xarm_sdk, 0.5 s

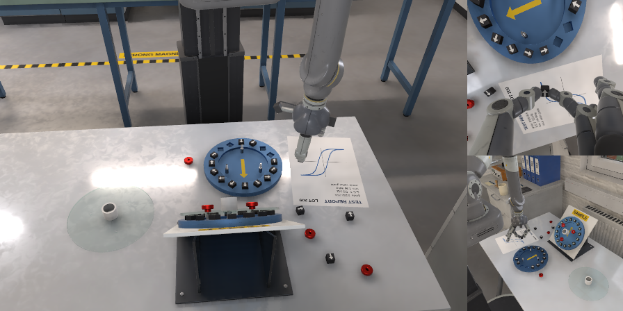R 397 188 826, -4 -2 -100, -84 54 3, 12, tips 0 -19 176, 30 99 175, 0 16 177, -30 103 174. Base. Camera 1176 -184 1600, -71 15 -69, 20 98 1
arm.set_servo_cartesian([396.6, 188.2, 825.8, 178.4, -2.1, -122.3])
arm.set_gripper_position(66)
arm.move_thumb(0.0, -19.0, 175.6)
arm.move_index(30.3, 99.4, 174.9)
arm.move_middle(0.0, 16.2, 177.5)
arm.move_ring(-30.3, 102.6, 173.6)
base.move(0.0, 0.0, 0.0)

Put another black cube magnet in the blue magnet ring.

arm.set_servo_cartesian([324.9, 131.0, 824.9, 177.9, -2.9, -106.9])
arm.set_gripper_position(0)
arm.move_thumb(0.0, -7.1, 171.1)
arm.move_index(30.3, 99.2, 175.0)
arm.move_middle(0.0, -2.0, 170.0)
arm.move_ring(-30.3, 107.6, 170.3)
base.move(0.1, 0.0, 0.0)
